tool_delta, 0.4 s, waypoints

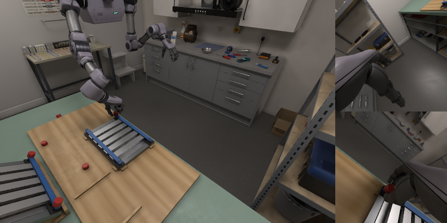R -291 566 746, 1 100 -1, 62 1 78, 31, tips 15 24 124, 23 70 125, 5 70 125, -11 40 66, -27 37 59. L 12 421 1278, 0 100 0, -75 0 66, 96, tips 15 12 123, 26 -105 124, 5 -106 125, -16 -106 122, -40 -102 103. Base. Camera 634, 1 60 80, 100 -2 0

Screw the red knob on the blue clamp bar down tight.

R500501499500501480499t500500500i500501500m500500500r500500500l500500499 L500500500500500500500t500500500 B500500500
